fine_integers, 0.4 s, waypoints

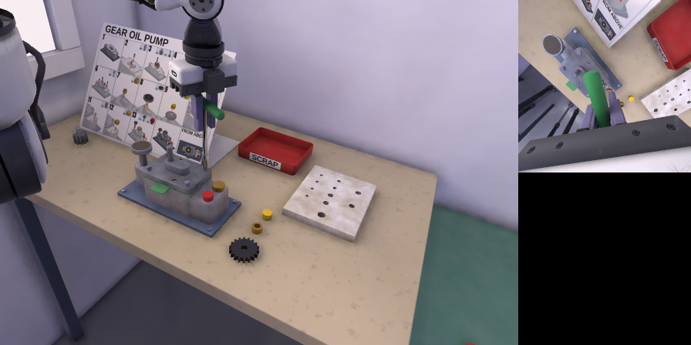R 622 19 196, 2 2 -100, 90 -44 1, 16. Base. Camera 124 -336 517, 74 34 -58, 46 -88 7
62243,1921,19630,-26587,-16621,-352,1577,0,0,0

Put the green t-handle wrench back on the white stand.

62204,1971,20943,-26581,-16617,-337,30,0,2,0
